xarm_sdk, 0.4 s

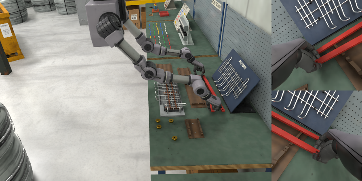R 646 -221 29, 0 14 -99, 100 0 0, 15, tips 15 32 124, 22 63 125, 5 63 125, -11 40 60, -27 38 55. L 647 233 31, 1 -14 -99, -100 -1 -1, 15, tips 15 -31 124, 22 -62 125, 5 -62 125, -11 -40 61, -27 -38 55. Base. Camera 259 -1452 955, -7 85 -52, 100 4 -7
right.set_servo_cartesian([646.4, -220.6, 28.7, -179.9, -7.8, 90.1])
right.set_gripper_position(136)
right.move_thumb(14.8, 32.5, 123.8)
right.move_index(21.9, 62.8, 124.7)
right.move_middle(5.0, 62.8, 124.7)
right.move_ring(-11.4, 40.2, 60.1)
right.move_little(-27.1, 37.5, 55.2)
left.set_servo_cartesian([646.8, 232.6, 31.5, -179.7, -8.0, -89.7])
left.set_gripper_position(136)
left.move_thumb(14.8, -31.3, 124.3)
left.move_index(21.8, -61.6, 125.0)
left.move_middle(5.0, -61.7, 124.9)
left.move_ring(-11.4, -40.2, 61.0)
left.move_little(-27.1, -37.6, 55.2)
base.move(0.0, 0.0, 0.0)

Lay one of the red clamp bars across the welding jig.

right.set_servo_cartesian([646.6, -220.6, 43.0, -179.9, -7.8, 90.1])
right.set_gripper_position(8)
right.move_thumb(16.0, 45.4, 119.6)
right.move_index(20.9, 56.2, 122.8)
right.move_middle(5.0, 56.2, 122.0)
right.move_ring(-11.4, 40.7, 57.5)
right.move_little(-27.1, 38.0, 53.4)
left.set_servo_cartesian([645.4, 232.5, 42.9, -180.1, -8.1, -89.6])
left.set_gripper_position(6)
left.move_thumb(15.9, -44.4, 120.4)
left.move_index(21.3, -55.7, 123.0)
left.move_middle(5.0, -55.5, 122.7)
left.move_ring(-11.4, -40.7, 58.3)
left.move_little(-27.1, -38.1, 53.6)
base.move(-0.1, 0.1, 0.0)
